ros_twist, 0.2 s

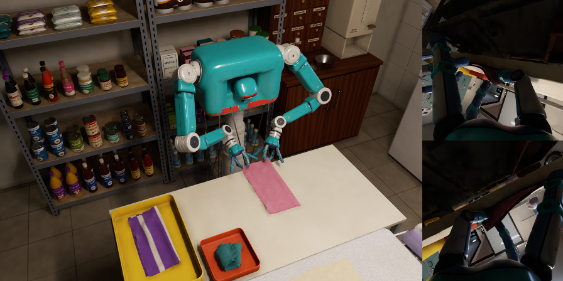R 284 -61 24, 84 21 -49, 41 35 85, 16, tips 0 -15 123, 96 0 108, 0 15 123, -96 0 108. L 278 63 23, 57 -59 -58, -12 64 -76, 16, tips 0 14 123, 90 0 114, 0 -15 123, -92 0 112. Base. Camera 1444 -677 1307, -72 26 -64, 36 93 -2

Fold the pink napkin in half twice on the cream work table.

right_twist: {linear: {x: 0.001, y: 0.000, z: -0.002}, angular: {x: 0.00, y: 0.00, z: 0.00}}
right_gripper: {position: 0.008}
right_thumb: {thumb_x: 0.000, thumb_y: 0.026, thumb_z: 0.000}
right_index: {index_x: 0.000, index_y: 0.000, index_z: 0.000}
right_middle: {middle_x: 0.000, middle_y: -0.022, middle_z: -0.001}
right_ring: {ring_x: 0.000, ring_y: 0.000, ring_z: 0.000}
left_twist: {linear: {x: 0.000, y: 0.000, z: 0.000}, angular: {x: 0.00, y: 0.00, z: 0.00}}
left_gripper: {position: 0.009}
left_thumb: {thumb_x: 0.000, thumb_y: -0.022, thumb_z: 0.001}
left_index: {index_x: 0.011, index_y: 0.000, index_z: -0.008}
left_middle: {middle_x: 0.000, middle_y: 0.019, middle_z: -0.001}
left_ring: {ring_x: 0.000, ring_y: 0.000, ring_z: 0.000}
cmd_vel: {linear: {x: 0.000, y: 0.000}, angular: {z: 0.00}}
